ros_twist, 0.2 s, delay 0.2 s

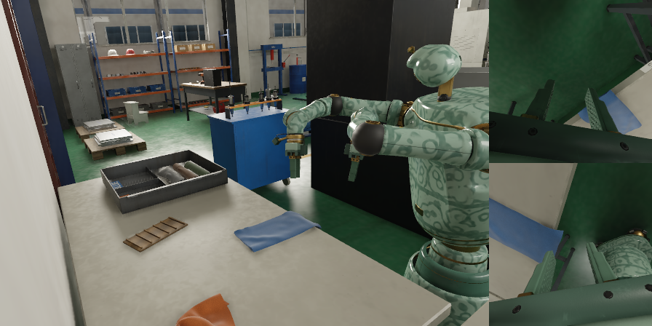R 588 -93 117, 4 31 -95, -35 -89 -31, 46. L 385 -48 119, 19 13 -97, 35 92 19, 46. Base. Camera 699 1060 570, 7 -94 -32, -100 -5 -7

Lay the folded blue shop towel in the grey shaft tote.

right_twist: {linear: {x: -0.010, y: 0.009, z: -0.017}, angular: {x: 0.31, y: -0.18, z: -0.10}}
right_gripper: {position: 0.046}
left_twist: {linear: {x: 0.028, y: 0.035, z: -0.018}, angular: {x: 0.30, y: -0.25, z: -0.23}}
left_gripper: {position: 0.046}
cmd_vel: {linear: {x: 0.001, y: -0.001}, angular: {z: 0.00}}
